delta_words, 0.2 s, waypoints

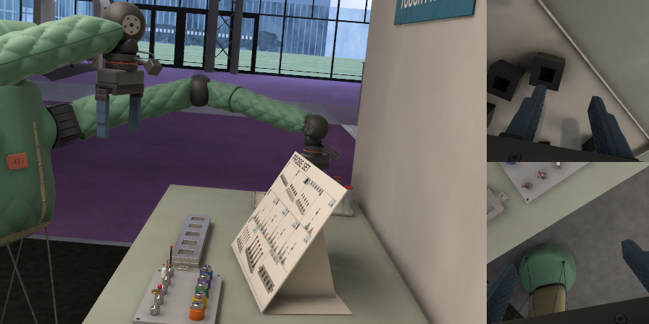R -237 194 1273, 0 100 0, -34 0 -94, 110. L 255 465 2041, 0 100 0, -81 0 -58, 46. Base. Camera 1375, 1 19 98, 100 -8 0

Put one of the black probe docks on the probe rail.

R right 0 L right 1 up 1
